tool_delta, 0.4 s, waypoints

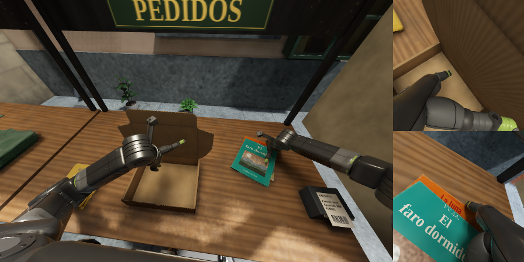R 400 630 432, -7 99 -12, 46 14 88, 96, tips 15 -37 106, 25 136 105, 4 141 113, -16 138 104, -35 120 90. L -91 474 296, 69 69 23, 72 -60 -35, 96, tips 80 10 104, 25 -136 106, 4 -142 112, -16 -136 107, -35 -119 90. Base. Camera 1464, 0 72 70, 100 0 0

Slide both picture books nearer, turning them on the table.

R483465504503503517500t501501501i500504496m502502499r500497503 L499500499500500500499t500500500i500498498m500501501r500501500l500499499 B500500500
